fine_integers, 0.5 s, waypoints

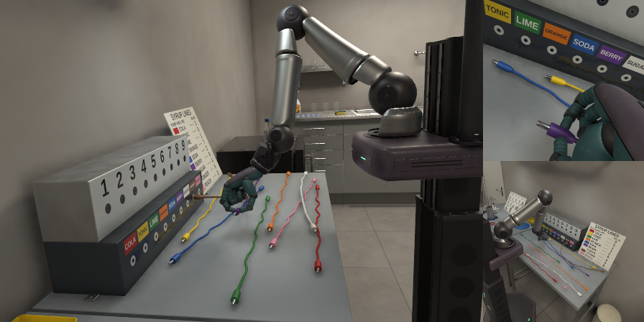R 484 43 68, 7 31 -95, 97 -23 0, 3, tips 18 32 107, 19 56 109, 7 45 63, -11 43 56, -22 42 51. Base. Camera 397 965 416, 7 -97 -21, -100 -5 -7
48401,4267,6758,-22861,-18182,-3746,290,1836,3231,10714,1887,5574,10925,653,4468,6281,-1052,4301,5573,-2199,4151,5123,0,0,0

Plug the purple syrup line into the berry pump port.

51762,990,7253,-27696,-10866,-5293,0,1924,4857,9680,2264,3605,9520,654,4470,6272,-1029,4253,5581,-2156,4145,5125,-14,-12,0
